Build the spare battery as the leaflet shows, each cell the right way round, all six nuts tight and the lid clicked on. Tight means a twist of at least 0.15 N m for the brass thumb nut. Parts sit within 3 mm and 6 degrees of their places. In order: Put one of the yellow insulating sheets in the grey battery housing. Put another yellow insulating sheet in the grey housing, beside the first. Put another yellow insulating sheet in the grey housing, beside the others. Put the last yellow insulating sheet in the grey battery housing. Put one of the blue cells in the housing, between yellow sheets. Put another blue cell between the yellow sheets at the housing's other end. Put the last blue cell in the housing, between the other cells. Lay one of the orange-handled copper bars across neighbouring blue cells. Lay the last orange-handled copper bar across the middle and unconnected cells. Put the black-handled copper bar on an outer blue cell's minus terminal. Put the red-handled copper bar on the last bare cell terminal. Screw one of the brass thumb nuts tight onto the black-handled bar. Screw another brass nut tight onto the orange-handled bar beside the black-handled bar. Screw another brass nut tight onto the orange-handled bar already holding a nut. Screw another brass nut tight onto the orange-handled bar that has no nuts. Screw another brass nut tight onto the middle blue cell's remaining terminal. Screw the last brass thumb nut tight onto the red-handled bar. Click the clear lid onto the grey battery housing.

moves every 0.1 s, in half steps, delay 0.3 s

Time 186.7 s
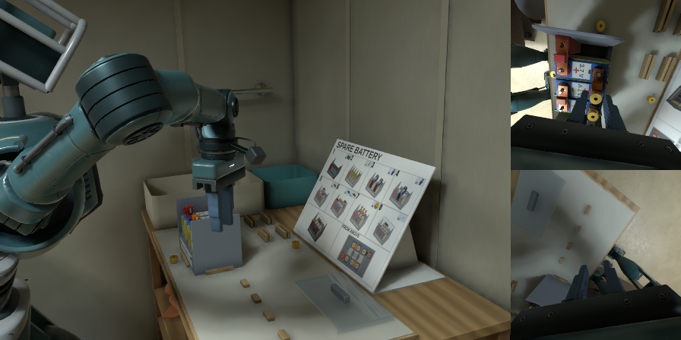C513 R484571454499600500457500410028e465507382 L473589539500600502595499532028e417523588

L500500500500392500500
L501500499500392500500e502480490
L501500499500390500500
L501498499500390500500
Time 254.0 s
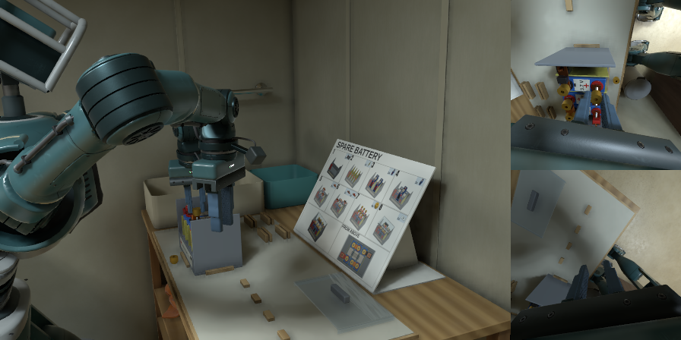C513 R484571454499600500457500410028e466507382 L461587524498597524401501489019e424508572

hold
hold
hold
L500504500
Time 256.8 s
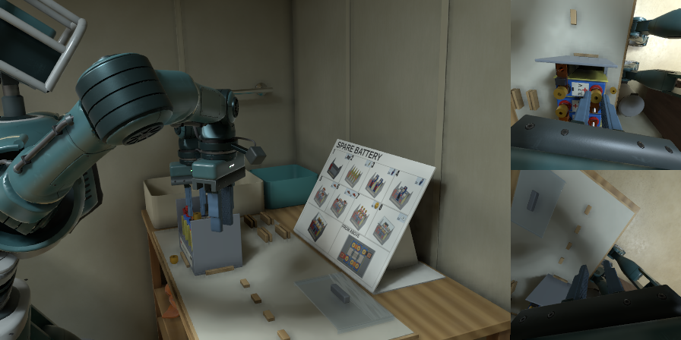C513 R484571454499600500457500410028e466507382 L461589524500600502402501483019e418513582

L500500500500608500500e501518507
L500500500500608500500
L500500500499610501500
L499500501499610501500e503516506
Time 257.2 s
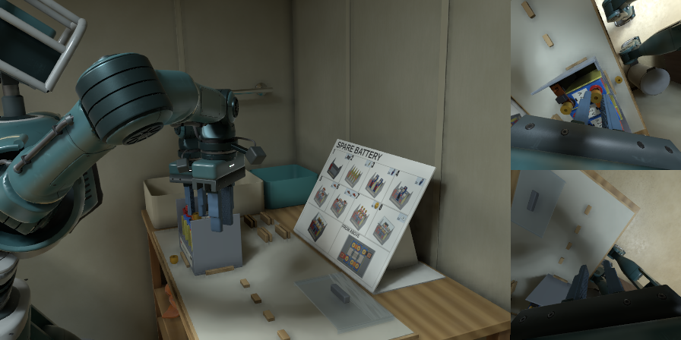C513 R484571454499600500457500410028e466507382 L461589524501600503417499555019e419517583

L499500501500608500500
L499502501501610501500
L499502501501610501500e503514503
L499502501501608501500
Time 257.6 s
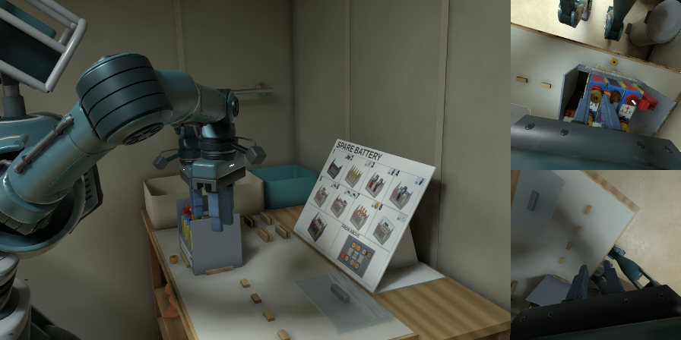C513 R484571454499600500457500410028e466507382 L461589524501600502485498599019e419521585

L500502503501608501500
L500502503501608501500e500512506
L500502503500610500500
L500502503500610500500e500510503
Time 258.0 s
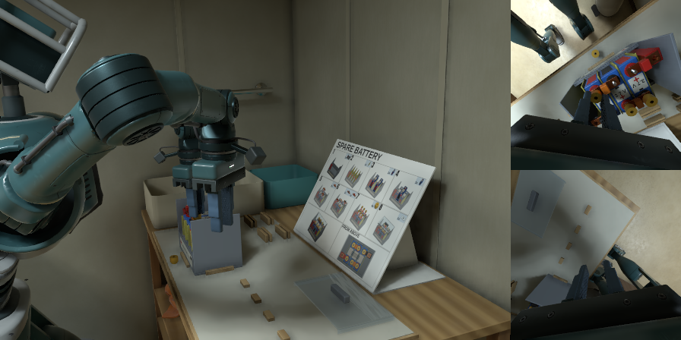C513 R484571454499600500457500410028e466507382 L461589524500600502564498577019e420525586

L500502503501608501500
L500502503501610501500
L500502503500610500500e501510501
L500502503500608500500
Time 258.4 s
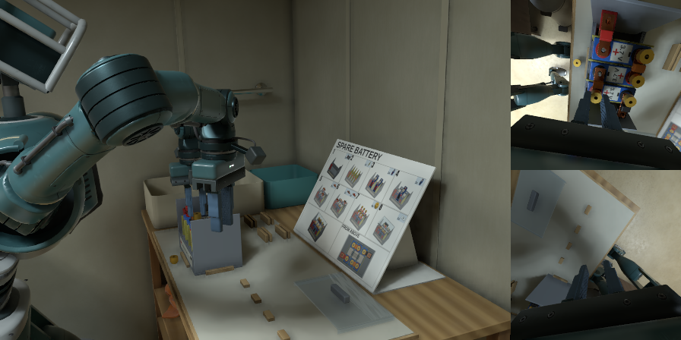C513 R484571454499600500457500410028e465507382 L461589524501600502600499505019e420527587

L500502503501608501500
L501502501501610501500e503510500
L501502501501610501500
L501502501501610501500
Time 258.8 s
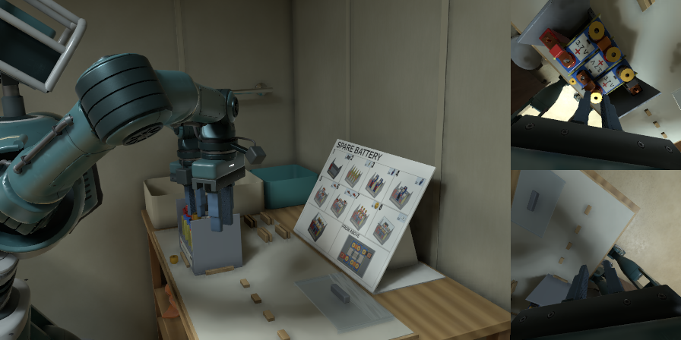C513 R484571454499600500457500410028e466507382 L461589524501600502571501429019e420530587

L501502504499610501500e500506500
L500502503499610501500
L501504501500600500515
L501504501500564500509
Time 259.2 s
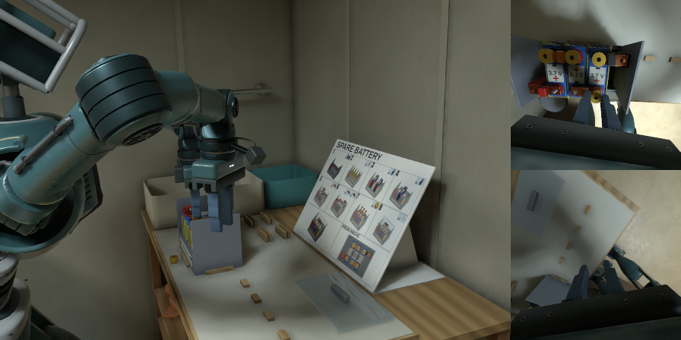C513 R484571454499600500457500410028e465507382 L461589524500600502494502400019e420532587

hold
hold
hold
hold
